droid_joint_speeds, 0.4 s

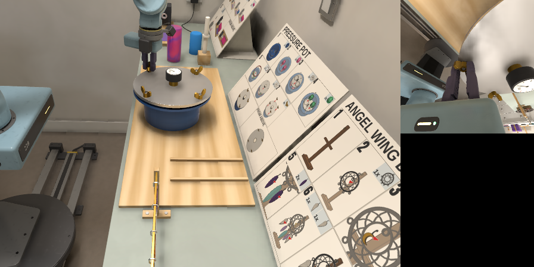R joints -22 27 -9 107 -8 54 110, 519 126 137, 0 0 -100, 91 -42 0, 14. Torso joints 447. Base. Camera 565 -737 549, 11 79 -60, 99 -8 8

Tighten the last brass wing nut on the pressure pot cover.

[-0.10, 0.00, -0.14, 0.01, 0.09, 0.00, 0.64, 1.00, 0.002, 0.000, 0.000, 0.000]
